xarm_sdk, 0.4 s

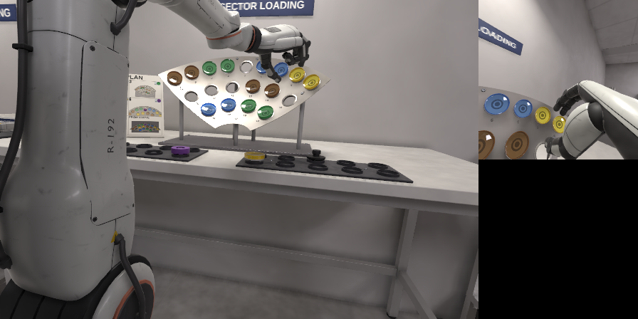R 751 -164 1125, 76 -27 -59, 27 -70 67, 64, tips 21 24 176, 34 109 178, 9 109 178, -14 58 89, -31 56 81. Base. Camera -144 -202 1007, 96 20 -21, 21 -98 5
arm.set_servo_cartesian([750.7, -163.7, 1124.9, 131.4, -27.2, 48.3])
arm.set_gripper_position(398)
arm.move_thumb(21.1, 23.5, 176.1)
arm.move_index(33.6, 108.5, 178.1)
arm.move_middle(8.7, 108.7, 177.9)
arm.move_ring(-13.9, 58.3, 89.3)
arm.move_little(-31.1, 56.5, 80.9)
base.move(0.0, 0.0, 0.0)

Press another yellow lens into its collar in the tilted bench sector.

arm.set_servo_cartesian([679.3, -142.4, 1089.1, 145.3, -18.0, 51.8])
arm.move_thumb(20.9, 23.8, 176.1)
arm.move_ring(-13.9, 56.9, 93.4)
arm.move_little(-29.9, 56.5, 83.6)
